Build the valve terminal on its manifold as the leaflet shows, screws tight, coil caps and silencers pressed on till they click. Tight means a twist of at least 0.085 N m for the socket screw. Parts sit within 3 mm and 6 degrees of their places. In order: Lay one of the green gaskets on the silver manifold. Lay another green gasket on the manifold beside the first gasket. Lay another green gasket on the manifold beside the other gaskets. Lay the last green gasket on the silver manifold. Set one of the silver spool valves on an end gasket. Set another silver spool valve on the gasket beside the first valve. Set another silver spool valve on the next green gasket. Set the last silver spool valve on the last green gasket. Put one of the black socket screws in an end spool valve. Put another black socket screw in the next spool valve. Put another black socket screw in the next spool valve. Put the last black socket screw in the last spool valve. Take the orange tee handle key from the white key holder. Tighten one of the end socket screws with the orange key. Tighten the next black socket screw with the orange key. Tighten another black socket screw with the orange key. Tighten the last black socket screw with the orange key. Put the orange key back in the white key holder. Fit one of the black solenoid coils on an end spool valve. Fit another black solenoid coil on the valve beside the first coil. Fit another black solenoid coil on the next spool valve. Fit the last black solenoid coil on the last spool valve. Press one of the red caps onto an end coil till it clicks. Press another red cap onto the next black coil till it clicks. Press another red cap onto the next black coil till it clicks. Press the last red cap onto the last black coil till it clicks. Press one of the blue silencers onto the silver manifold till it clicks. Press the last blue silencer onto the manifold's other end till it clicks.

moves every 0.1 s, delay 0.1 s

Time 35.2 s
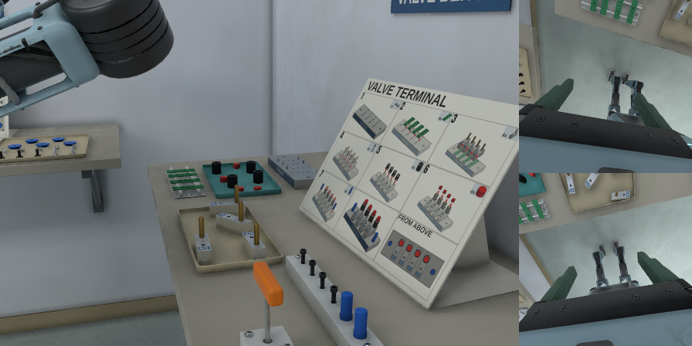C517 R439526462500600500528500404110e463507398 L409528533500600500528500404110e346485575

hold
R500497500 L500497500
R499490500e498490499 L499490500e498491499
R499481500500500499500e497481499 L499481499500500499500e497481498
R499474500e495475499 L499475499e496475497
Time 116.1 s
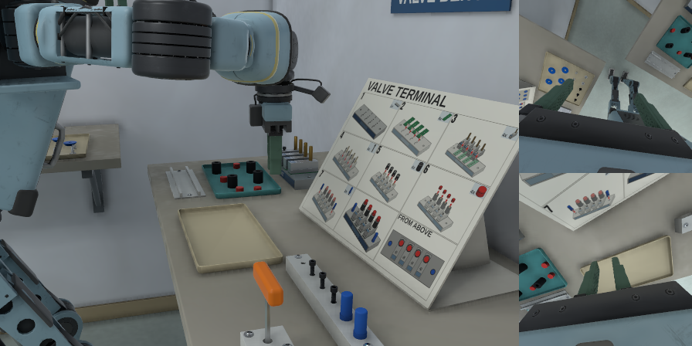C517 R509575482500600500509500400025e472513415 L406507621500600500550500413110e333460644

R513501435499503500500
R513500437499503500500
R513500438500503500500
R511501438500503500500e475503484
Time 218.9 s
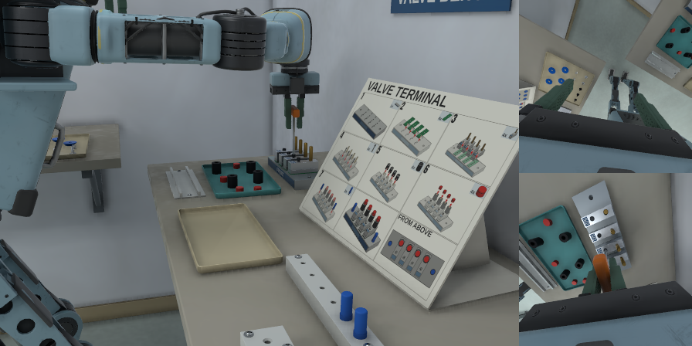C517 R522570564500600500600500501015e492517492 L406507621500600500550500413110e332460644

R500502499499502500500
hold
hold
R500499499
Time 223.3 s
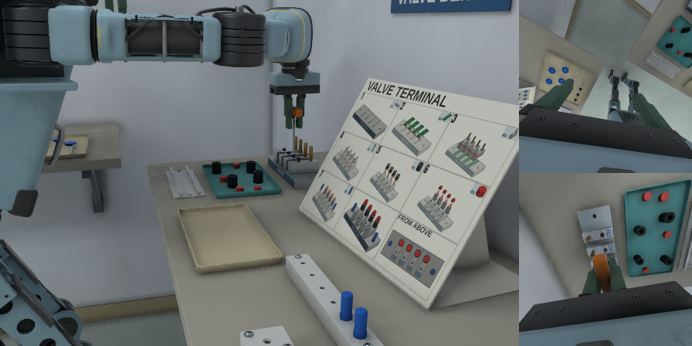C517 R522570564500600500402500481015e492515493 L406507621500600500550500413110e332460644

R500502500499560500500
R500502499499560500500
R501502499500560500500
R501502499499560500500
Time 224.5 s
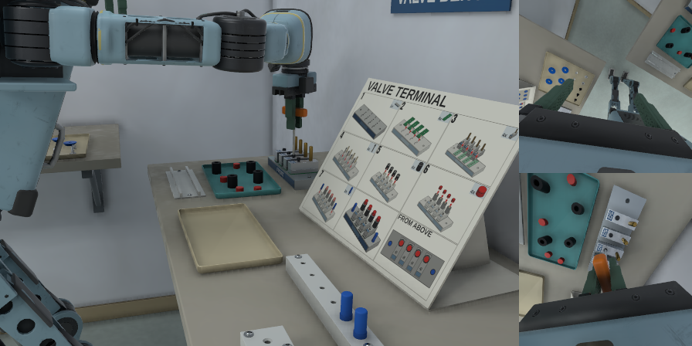C517 R522570564500600500575500566015e492517493 L406507621500600500550500413110e332460644

R500503500500559500500
R500503500499542500500
R500503500499519500500
hold
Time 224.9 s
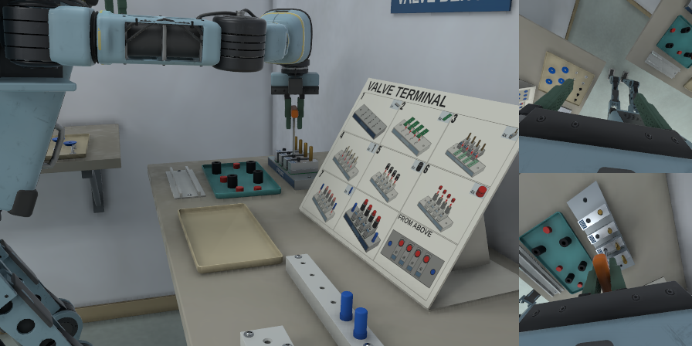C517 R522570564500600500600500494015e492517493 L406507621500600500550500413110e332460644

hold
R500499499
R500496499500496500500
R501495499500477500500
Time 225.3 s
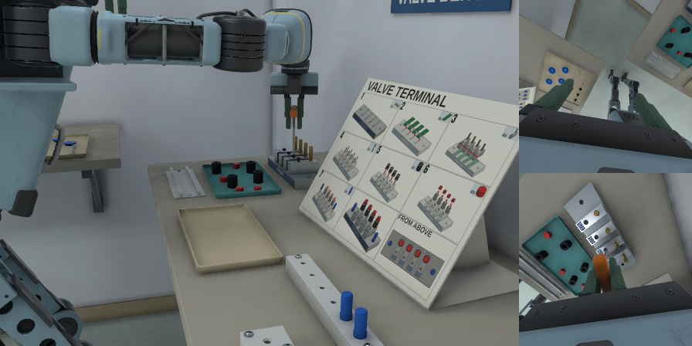C517 R522570564500600500599500490015e492517493 L406507621500600500550500413110e332460644

R501496499500456500500
R500499500500444500500
R500500500500441500500
R500500501500440500500
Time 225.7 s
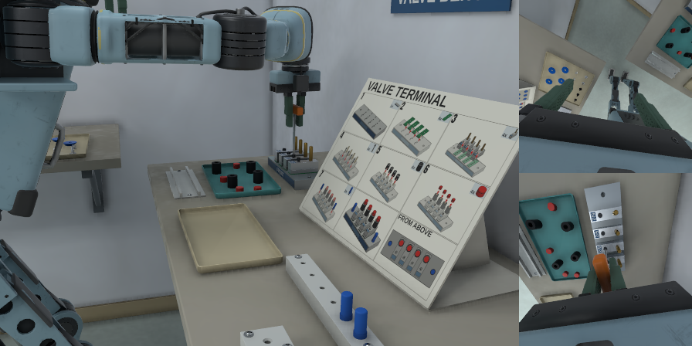C517 R523569563500600500590500544015e492516492 L406507621500600500550500413110e332460644

R500499501500440500500
R500500501500441500500
R500500500500442500500
R500501500500442500500
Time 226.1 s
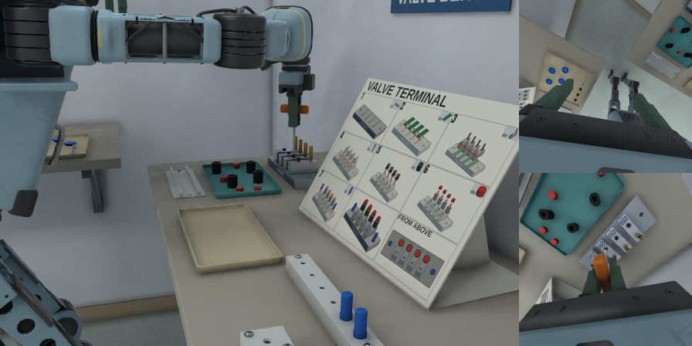C517 R523569564500600500524500597015e492516493 L406507621500600500550500413110e332460644

R500500500500441500500
R500500500500440500500
R499500500501440500500
R499500500500440500500
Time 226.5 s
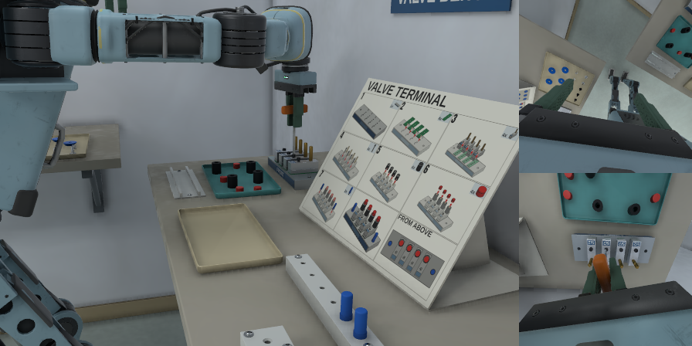C517 R523569564500600499441501580015e492516493 L406507621500600500550500413110e332460644

R500500500500440500500
R500499500500440500500
R500500500500440501500
R499500500500440500500
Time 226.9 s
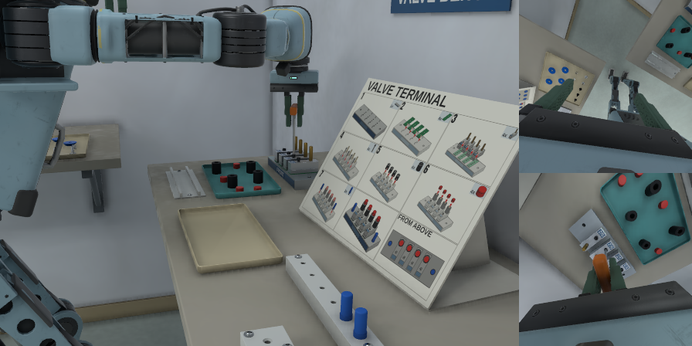C517 R522569564500600500400500504015e492515492 L406507621500600500550500413110e332460644

R499500500500440500500
R500500500500440500500
R500500500500440500500
R500500500500440500500
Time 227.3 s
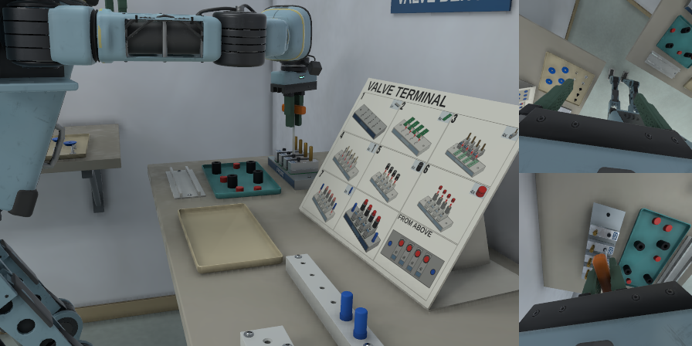C517 R522569564500600500434500425015e492515493 L406507621500600500550500413110e332460644

R500500500500440500500
R500500499500440500500
R500501499500442500500
R500503499500460500500
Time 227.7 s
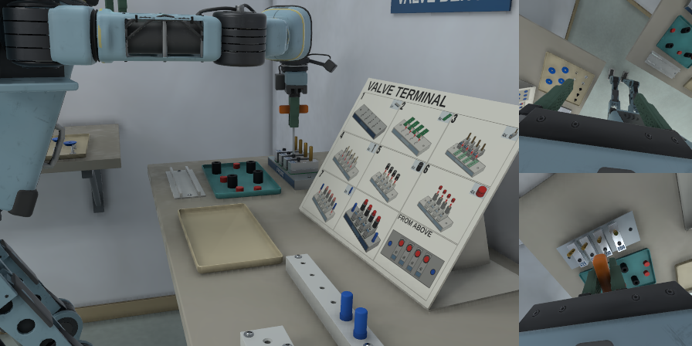C517 R522569564500600500517500401015e492515492 L406507621500600500550500413110e332460644

R500506500
R501505500499502500500
R501505500499511500500
R500505500500528500500
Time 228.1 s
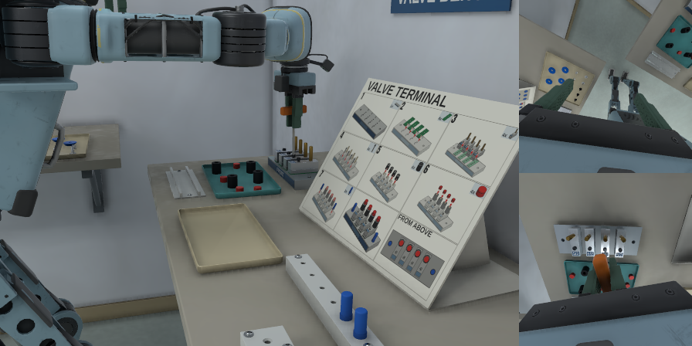C517 R522570564500600500548500412015e492515493 L406507621500600500550500413110e332460644

R500505500500547500500
R501505500500557500500
R501505500500560500500e501499501
R501505500500561499500
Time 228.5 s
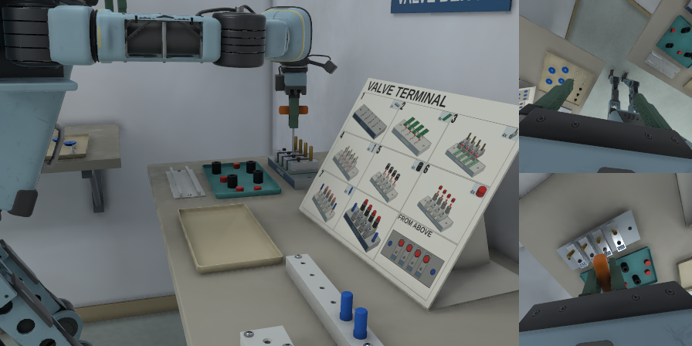C517 R522570564499600500492500400015e492516493 L406507621500600500550500413110e332460644

R501505500499560499500
R501505500499560500500
R501505500500560500500
R501505499500560500500
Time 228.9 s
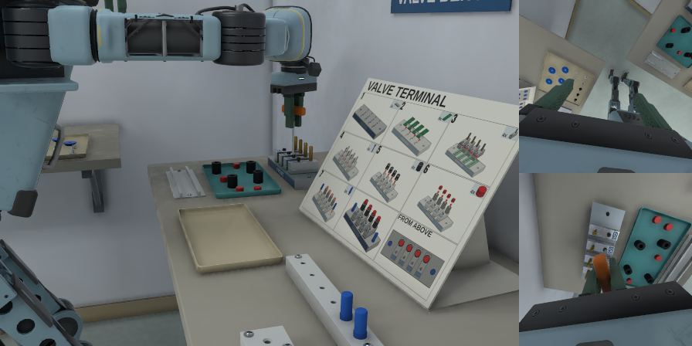C517 R522570564500600500418500443015e492515493 L406507621500600500550500413110e332460644

R501505499499560500500
R501505499499561500500
R501505499499561500500
R501505498499560500500
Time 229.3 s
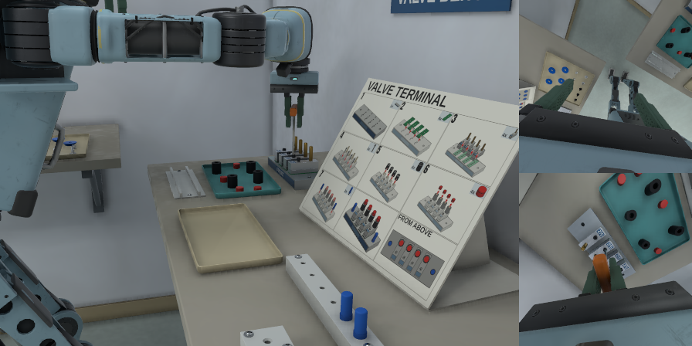C517 R522570564500600500403499526015e492516493 L406507621500600500550500413110e332460644

R501505498499560500500
R500505498499560500500
R500503499499560500500
R500501499499560500500
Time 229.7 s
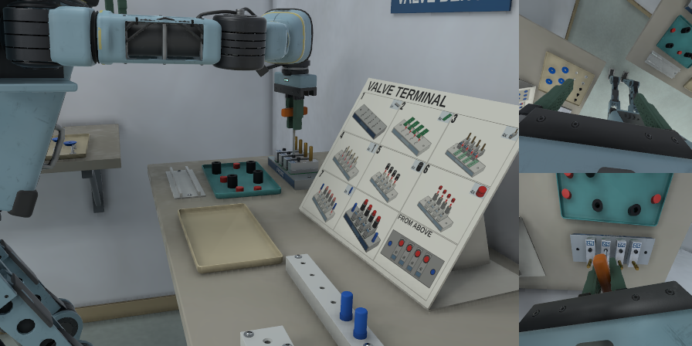C517 R522571564500600500458500591015e492517493 L406507621500600500550500413110e332460644

R500501499499560500500
R500502500499559500500
R500502500499559500500
R500502499499559500500
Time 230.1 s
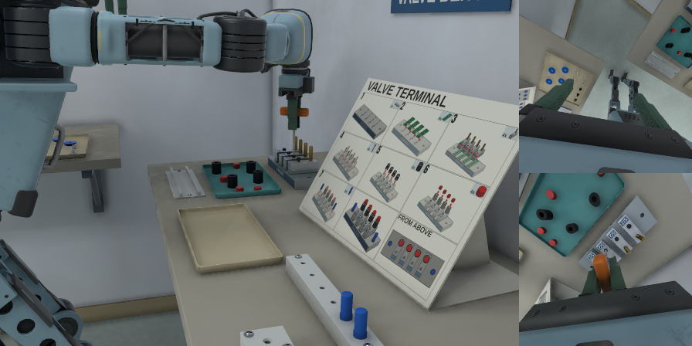C517 R522571564500600500543500590015e492517493 L406507621500600500550500413110e332460644

R500502499500559500500
R500502499500559500500
R500502499499557500500e500499500
R500502499499539500500
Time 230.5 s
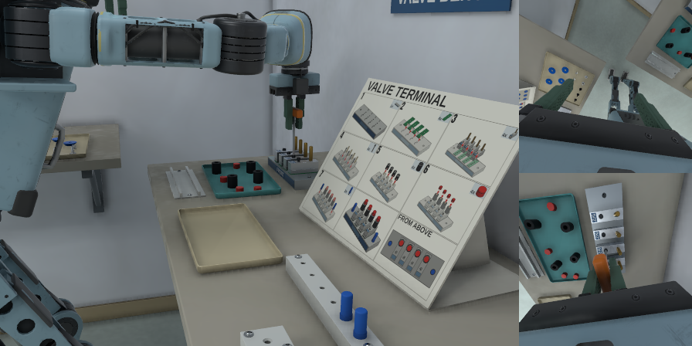C517 R522571564500600501597500524015e492518492 L406507621500600500550500413110e332460644

R500502499499516500500
hold
hold
R500498499
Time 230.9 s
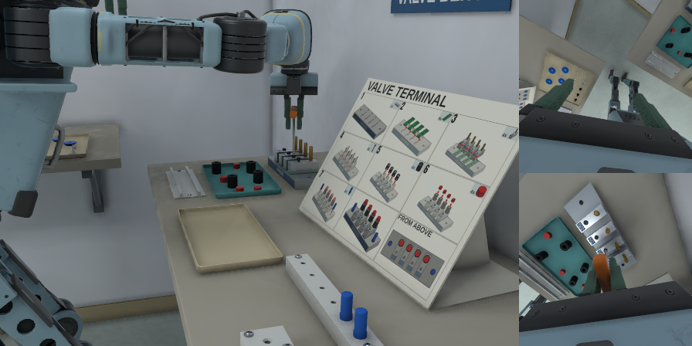C517 R522571564500600500599500489015e492518492 L406507621500600500550500413110e332460644

R500496499499496500500
R500495500500475500500
R500496500500453500500
R500499500500443500500
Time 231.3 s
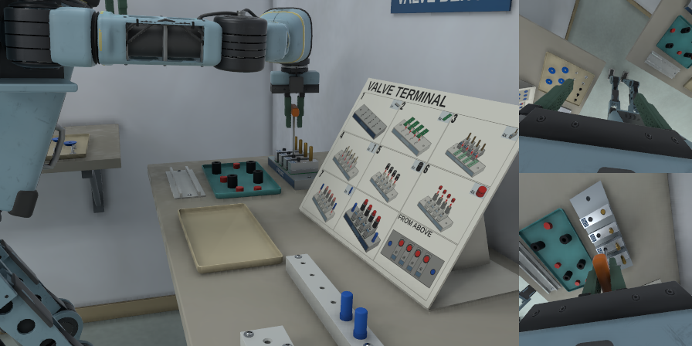C517 R522569564500600500599500514015e492517492 L406507621500600500550500413110e332460644

R500500501500442500500
R501500501500442500500
R501500500500441500500
R500500500500440500500
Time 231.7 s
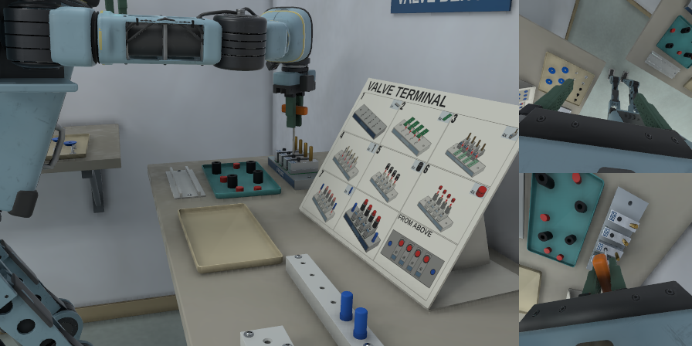C517 R523569564500600500554500584015e492516493 L406507621500600500550500413110e332460644

R500500500500440500500
R500500501500440500500
R500500501500440500500
R499500501500440500500
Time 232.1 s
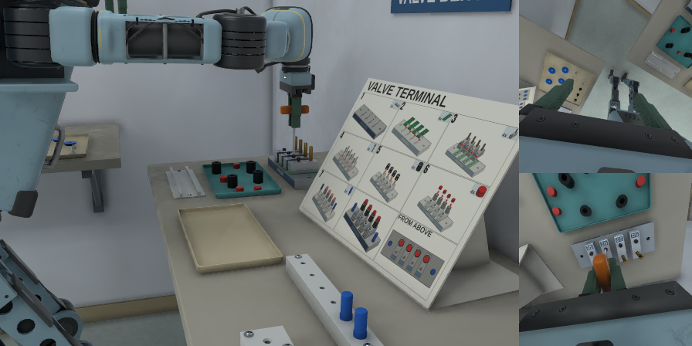C517 R522569564500600500468500595015e492516493 L406507621500600500550500413110e332460644

R499500500501440500500
R500500500501440500500
R500500500500440500500
R500499500500440500500
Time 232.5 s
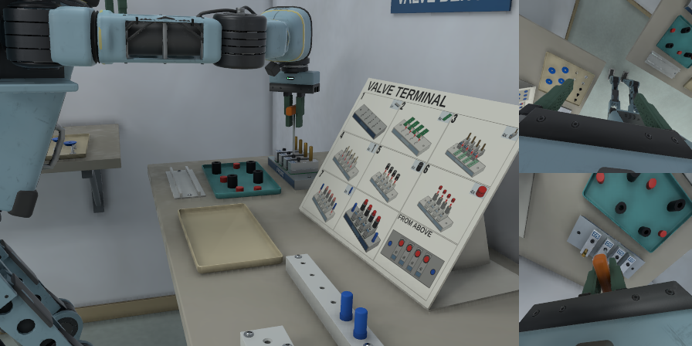C517 R522569564500600500406500535015e492516493 L406507621500600500550500413110e332460644

R499499500500440500500
R499500500500440500500
R500501500500440500500
R500501499500440500500
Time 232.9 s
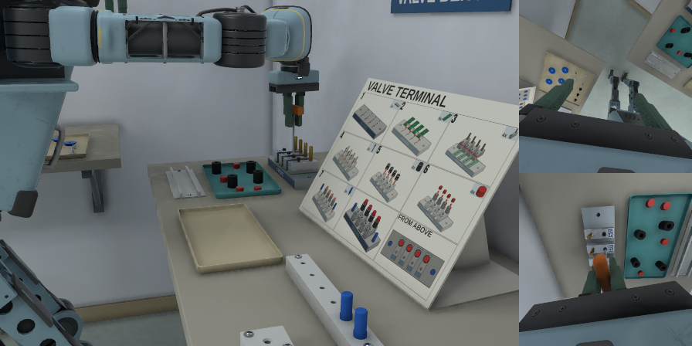C517 R522569564500600500414500449015e492516493 L406507621500600500550500413110e332460644

R500500499500440500500
R500500499499441500500
R500500500499443500500
R500500500500442500500
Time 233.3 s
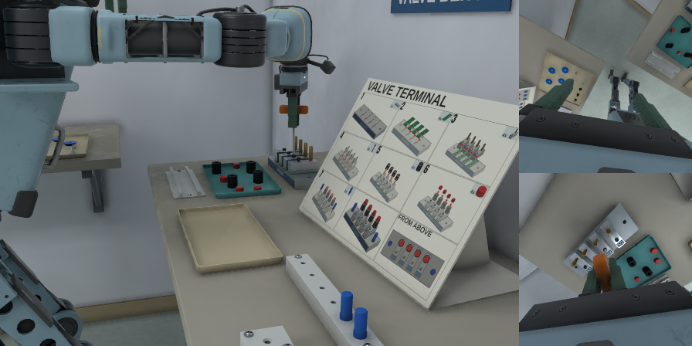C517 R522569564500600500484500401015e493515493 L406507621500600500550500413110e332460644

R500501500500442500500
R500503499500460500500
R500506500500484500500
R500505500500502500500
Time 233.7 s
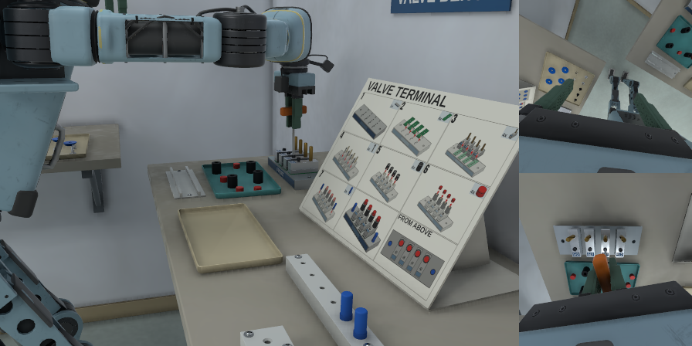C517 R522570564500600500549500413015e492515493 L406507621500600500550500413110e332460644

R500503500500511500500
R500502500500528500500
R500502500500547501500e500498502
R500502500500557500500
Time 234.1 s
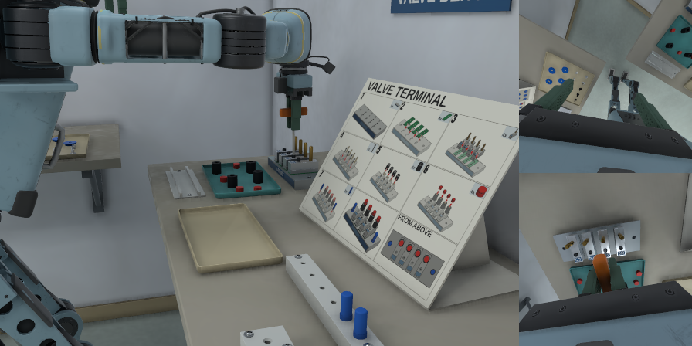C517 R522571564500600500523500403015e492516492 L406507621500600500550500413110e332460644

R500502500500560500500
R500502500500560500500
R500502500500560500500
R500502501500559500500
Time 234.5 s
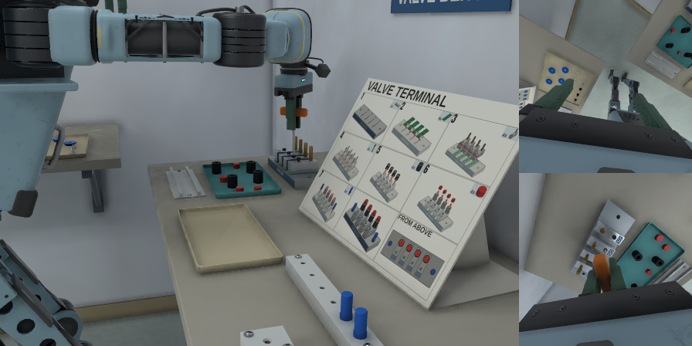C517 R522571564500600500440500420015e492516493 L406507621500600500550500413110e332460644

R501502501500559500500
R501502501500560500500
R501502500500560500500
R500502500500559500500
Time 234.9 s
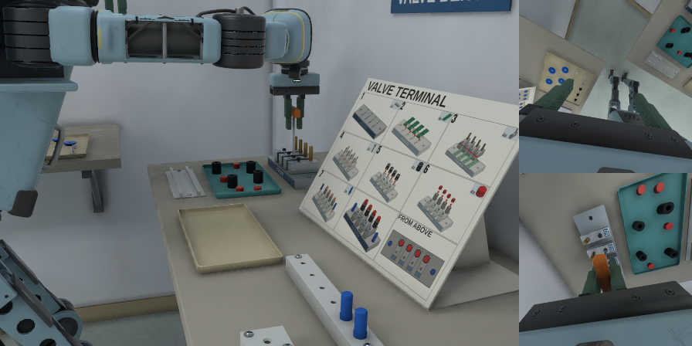C517 R522571564500600500400500494015e492516493 L406507621500600500550500413110e332460644

R500502500500559500500
R500502500500560500500
R501501500500560500500
R500501500500560500500
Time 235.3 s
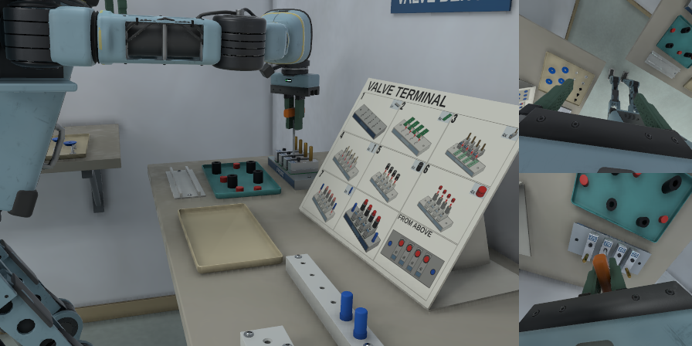C517 R522571564500600500431500573015e492517493 L406507621500600500550500413110e332460644

R500501500500560500500
R500501500500559500500
R500501499500559500500
R500501499500559500500
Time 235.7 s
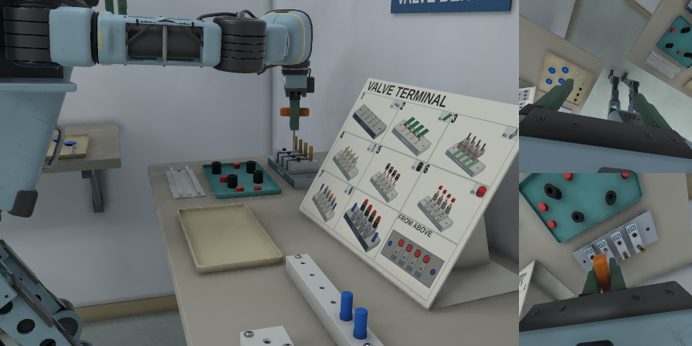C517 R523571564500600500512500599015e492518493 L406507621500600500550500413110e332460644

R500502499500559500500e500499499
R500502500500559500500
R500502500500558500500
R500502500500558500500
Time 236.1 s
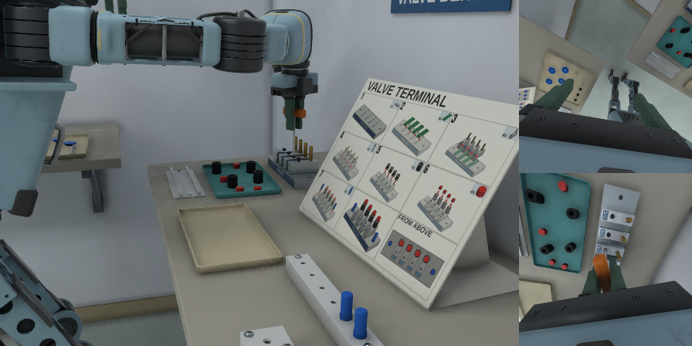C517 R522571564500600500584500554015e492517493 L406507621500600500550500413110e332460644

R499502500500557500500
R500502500500540500500
hold
R500502500500503501500
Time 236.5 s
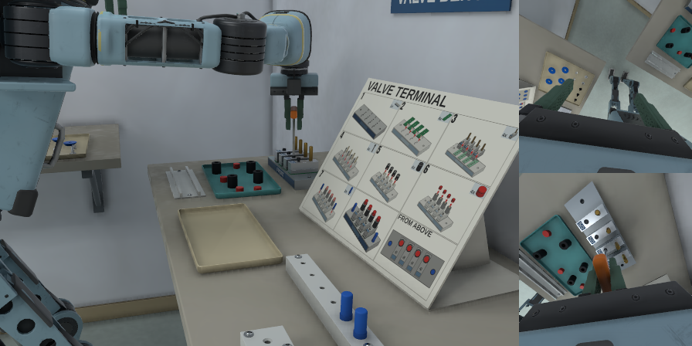C517 R522571564500600500600500490015e492518493 L406507621500600500550500413110e332460644

hold
hold
R500499500
R500496500500498500500
R500495500500480500500
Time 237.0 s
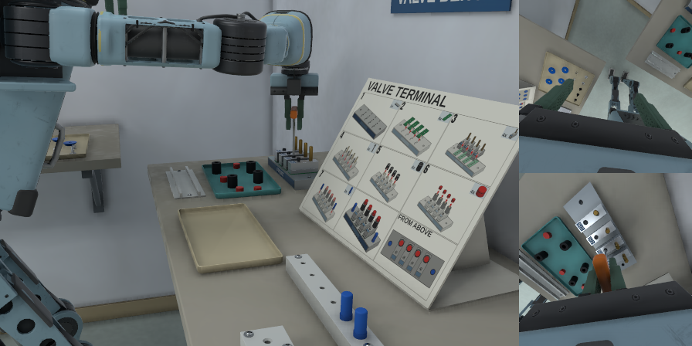C517 R522571564500600500599500490015e492518493 L406507621500600500550500413110e332460644

R500496500500456500500
R500499500500443500500
R500500501500440500500
R500500501500440500500
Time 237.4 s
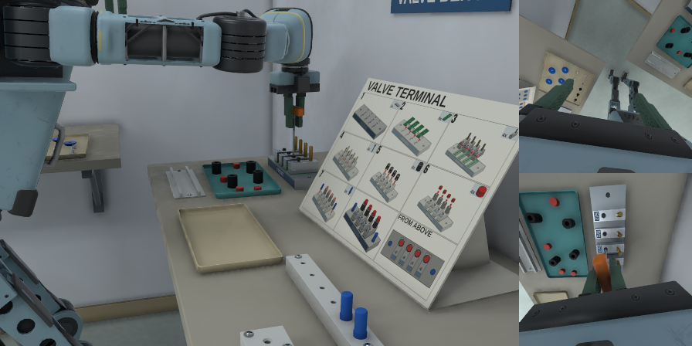C517 R522570564500600500586500551015e492517493 L406507621500600500550500413110e332460644

R500500501500440500500
R500499500500440500500
R500500500500440500500
R500500501501441500500
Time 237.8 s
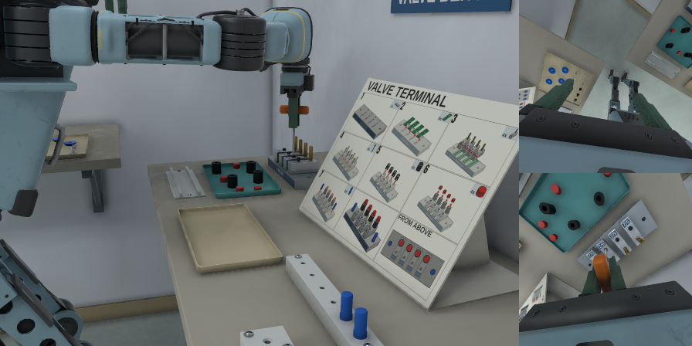C517 R522569564500600499514501599015e492517493 L406507621500600500550500413110e332460644

R500500501501443500500
R501500500500443500500
R501500500500443500500
R500500501500442500500
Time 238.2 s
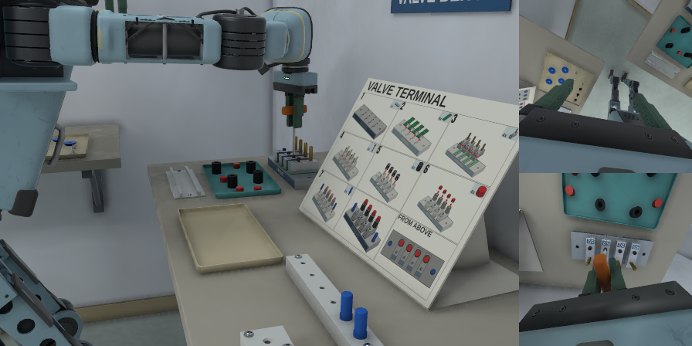C517 R523570564500600500434500575015e492516493 L406507621500600500550500413110e332460644

R500500501500441500500
R499500500500440500500
R499499500500440500500
R500499500500440500500
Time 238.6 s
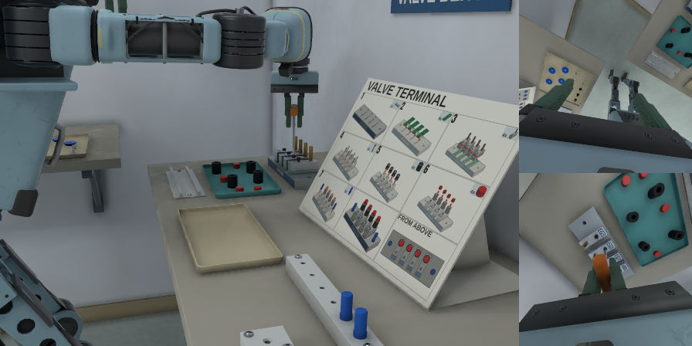C517 R522570564500600500400500498015e492516494 L406507621500600500550500413110e332460644

R500500500500440500500
R500500499500440500500
R500500499500440501500
R500500499500440501500
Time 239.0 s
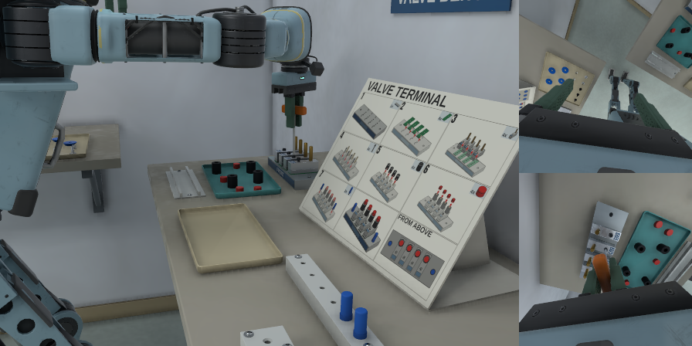C517 R522569564500600500439500421015e492516493 L406507621500600500550500413110e332460644

R499500500500440500500
R500500499500440500500
R500501499500440500500
R500503499500456500500
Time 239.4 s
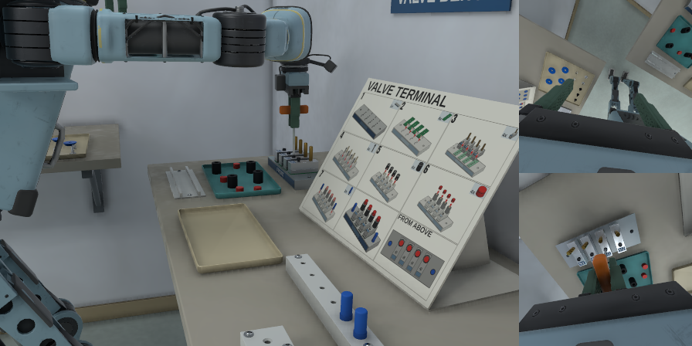C517 R522569564500600500523500403015e492515493 L406507621500600500550500413110e332460644

R499506500500480500500
R499505500500498500500
R500503500500509500500
R500502500500524500500
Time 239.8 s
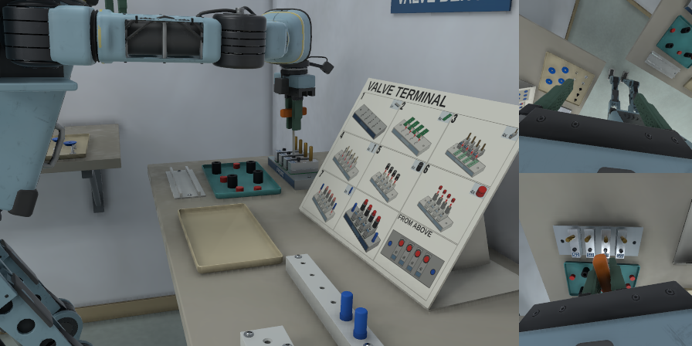C517 R522571564500600500547500412015e492516493 L406507621500600500550500413110e332460644

R500502501500541500500
R500502501500552500500
R500502501500556500500
R500502500500557500500e500498500
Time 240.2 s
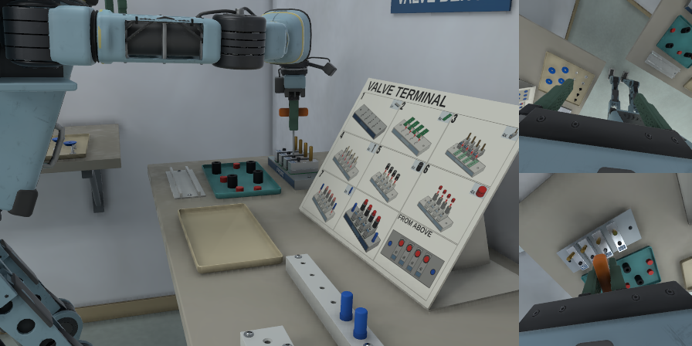C517 R522571564500600500488500401015e492516493 L406507621500600500550500413110e332460644

R500502500500557500500
R500502500500556500500
R500502500500556500500
R500502500500556500500
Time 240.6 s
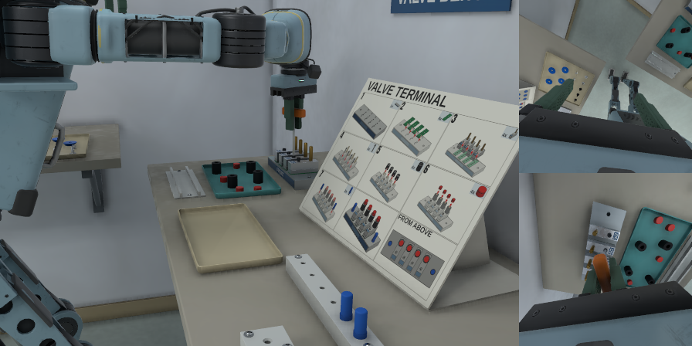C517 R522571564500600500419500441015e492516493 L406507621500600500550500413110e332460644

R501502500500556500500
R501502500500557500500
R500502500500557500500
R500502500500557500500
